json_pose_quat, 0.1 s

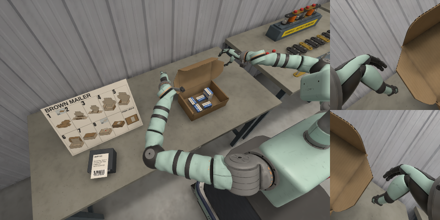R 659 -195 199, 43 35 -83, 88 7 48, 57, tips 13 4 105, 17 74 106, 4 74 106. L 657 198 203, 42 -35 -84, -88 7 -47, 57, tips 13 -4 104, 18 -74 106, 3 -74 105. Base. Camera 60 495 896, 51 -24 -83, -45 -89 -2
{"right": {"position": [0.659, -0.195, 0.199], "rotation": [0.051, 0.619, 0.731, 0.283], "gripper": 0.057, "thumb": [0.013, 0.004, 0.105], "index": [0.017, 0.074, 0.106], "middle": [0.004, 0.074, 0.106]}, "left": {"position": [0.657, 0.198, 0.203], "rotation": [0.049, -0.622, 0.730, -0.279], "gripper": 0.057, "thumb": [0.013, -0.004, 0.104], "index": [0.018, -0.074, 0.106], "middle": [0.003, -0.074, 0.105]}, "base": [0.000, 0.000, 0.000]}

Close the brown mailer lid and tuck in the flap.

{"right": {"position": [0.658, -0.194, 0.200], "rotation": [0.050, 0.620, 0.730, 0.284]}, "left": {"position": [0.656, 0.197, 0.202], "rotation": [0.049, -0.621, 0.728, -0.285], "thumb": [0.013, -0.005, 0.104]}}
